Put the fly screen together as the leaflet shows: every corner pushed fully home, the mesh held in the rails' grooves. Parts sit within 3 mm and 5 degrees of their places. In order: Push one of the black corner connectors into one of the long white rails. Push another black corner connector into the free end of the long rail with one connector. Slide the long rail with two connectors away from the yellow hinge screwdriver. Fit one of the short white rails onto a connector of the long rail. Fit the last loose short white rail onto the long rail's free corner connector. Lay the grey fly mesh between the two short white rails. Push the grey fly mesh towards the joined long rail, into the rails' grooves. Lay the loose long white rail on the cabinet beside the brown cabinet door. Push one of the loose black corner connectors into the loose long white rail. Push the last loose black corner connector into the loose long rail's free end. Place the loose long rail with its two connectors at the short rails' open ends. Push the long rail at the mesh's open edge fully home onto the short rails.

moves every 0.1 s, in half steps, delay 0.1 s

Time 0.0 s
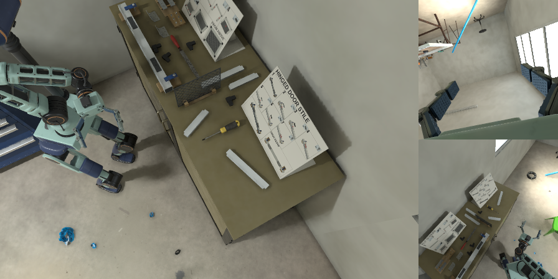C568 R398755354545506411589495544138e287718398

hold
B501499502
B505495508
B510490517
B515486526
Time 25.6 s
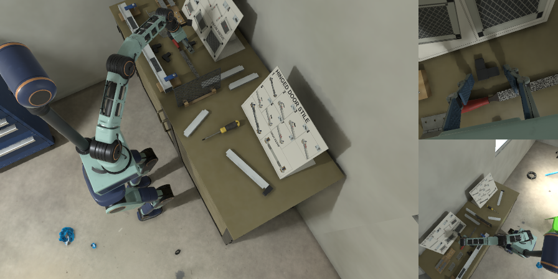C568 R466832524532593516545500411073e405756434

R500500500500500500460
R500500500500500500460
R500500500500500500460
R500500500500500500490
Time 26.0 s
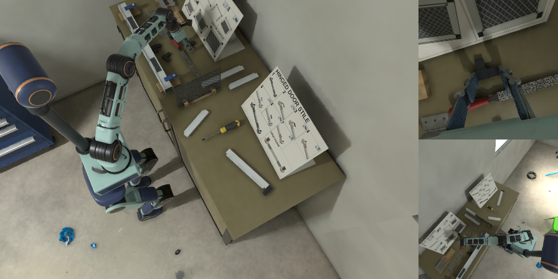C568 R466832524532593516545500411050e405756434

R500500500500500500490
R500500500500500500490
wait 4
R502494501
R506486502
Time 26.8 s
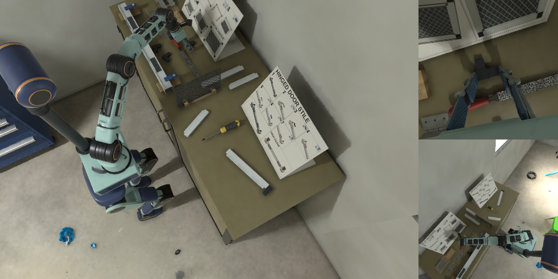C568 R466832524532593516545500411049e405756434

R509480504
R510476506
R510472506
R509470504
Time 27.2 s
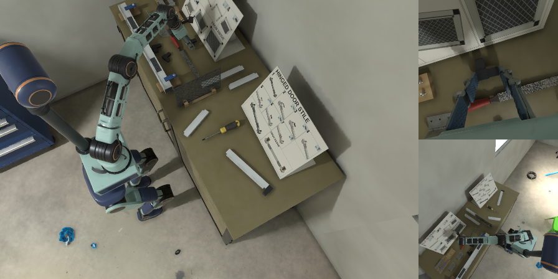C568 R468827525532594516545500411049e407758435

R508464497
R507454488
R508442462500504500500
R514434437501510503500
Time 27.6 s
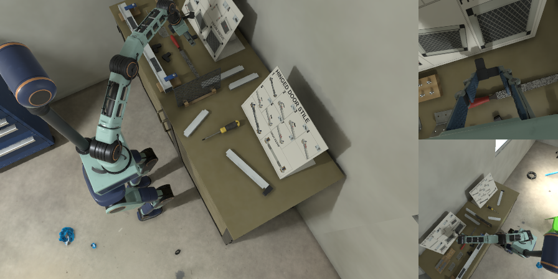C568 R470817521532593516544500410049e407753432

R515432422502514505500
R517436417500514506500e486436447
R516440414502516507500e487440446
R516442414503518508500
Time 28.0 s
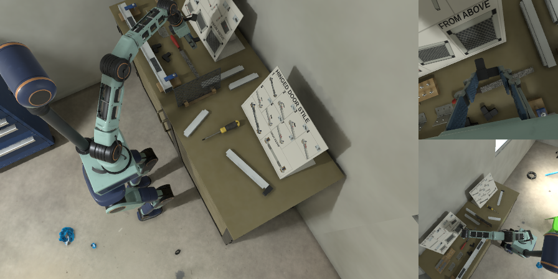C568 R473803503530594515534504406049e404737419

R518442413505518508500
R518444415507518509500
R518444415510520508500
R518444415510520508500
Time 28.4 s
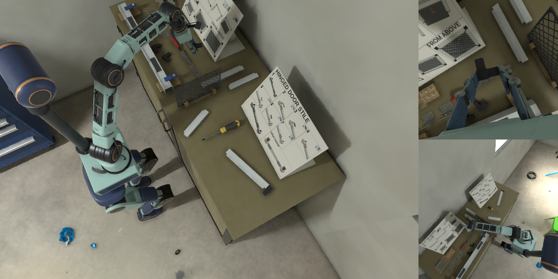C568 R477790484527595517520512403049e402726404

R520450414509520510500
R522456410509522510500
R523464406510522508500
R523470406508522507500
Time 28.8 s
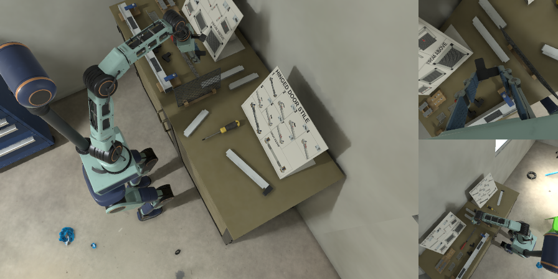C568 R481780464524595521503521402049e401719390

R525478402506524507500
R527488401502524505500
R528500399499526504500
R530510398495526502500
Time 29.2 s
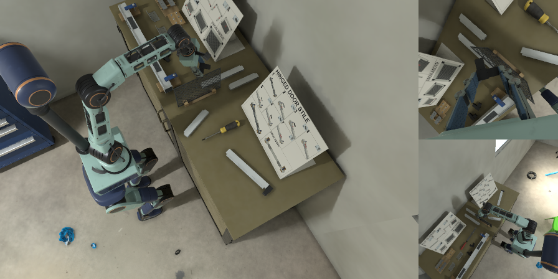C568 R487777442524595520484524404049e398716379

R529520402491526501500
R526528405487526499500
R525538407485526499500
R526548409483526500500
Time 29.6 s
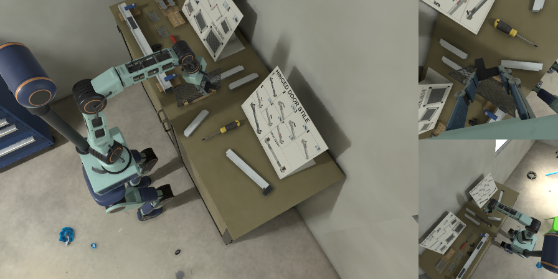C568 R493783421526596508466517408049e397714374

R525558413483526500500
R523562419484526498500
R520562420484524498500
R519564422485522499500
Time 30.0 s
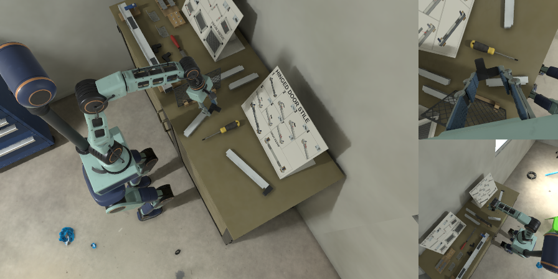C568 R498796403527596491449506414049e399715376

R520568420486522497500e513508522
R519568422489520496500
R518568430493516497500
R519576432494516498500
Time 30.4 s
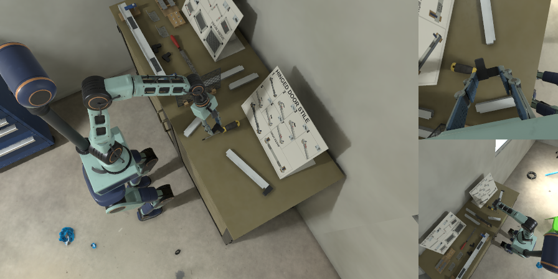C568 R502812386526594479436500423049e403717380

R515580450497512497500
R509582465497510497500
R503564482499506497500
R500542496
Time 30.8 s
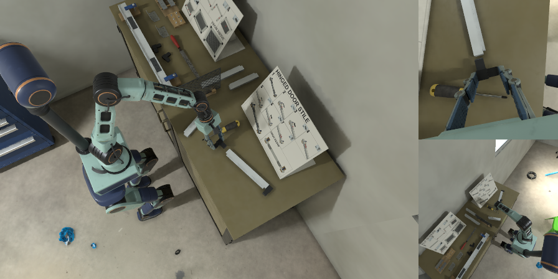C568 R504829377525593475431500428049e410720386

R499518502
R499506502
hold
hold
hold
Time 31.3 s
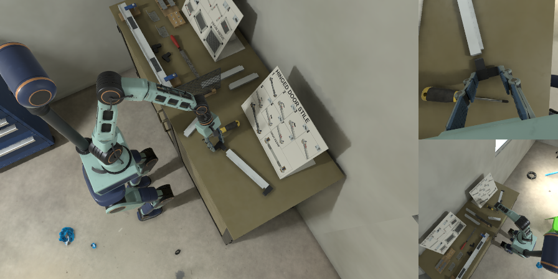C568 R504831378526593475431500428049e411721387

R505502498
R510502497
R509504499
R504506500
R502506501
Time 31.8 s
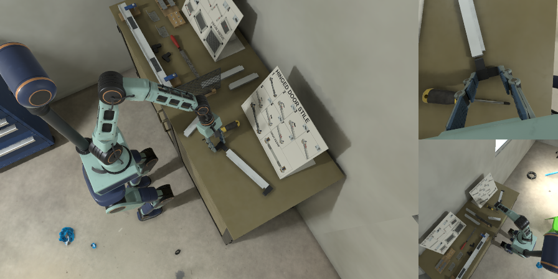C568 R506832377525594475431500428049e412722388

R500506500
R500500500
hold
hold
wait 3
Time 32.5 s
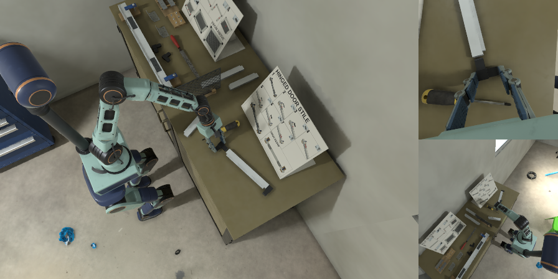C568 R506832377526593475431500428049e413722388

R503500497
R504502495
R507502494
R507502492
R507502492
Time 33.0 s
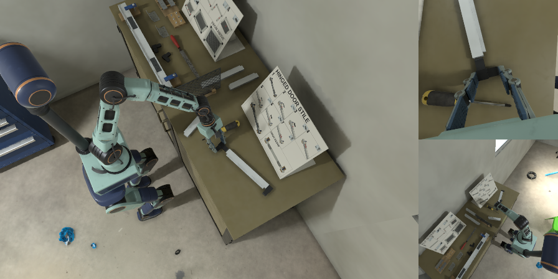C568 R507832376526594475431500428049e414722388

R507502492
R510502491
R513502488
R513502488
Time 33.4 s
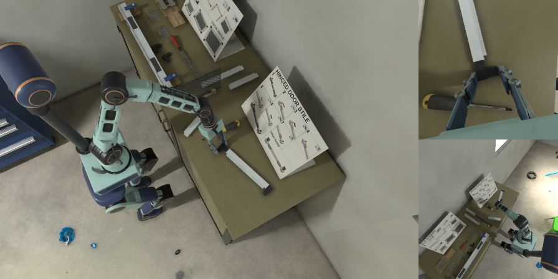C568 R509832375526593475431500428049e415723388

R511502489
R510502491
R510502491
R507502494
